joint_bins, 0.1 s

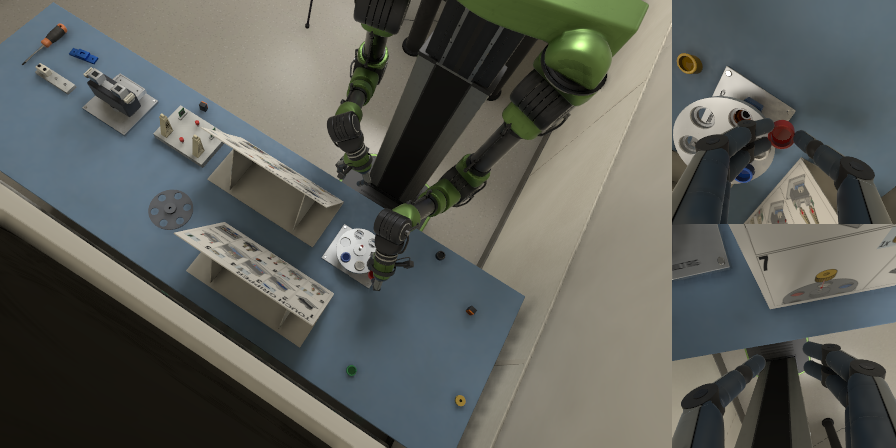R joints -14 -25 140 38 -98 120, 286 -102 91, 0 0 -100, -9 -100 0, 41, tips 0 -29 146, 12 29 146, -12 29 146. L joints -19 7 112 -29 -90 -140, 525 122 107, 1 0 -100, 88 48 1, 22, tips 0 19 145, 12 -19 147, -12 -20 147. Torso joints 639. Base. Camera 904 68 1328, -34 -10 -93, -54 84 11

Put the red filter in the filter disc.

128 128 128 128 128 128 83 128 128 128 128 128 128 128 128 128 123 125 133 125 124 130 14 128 128 128 128 128 128 128 128 128 128 128 128 128
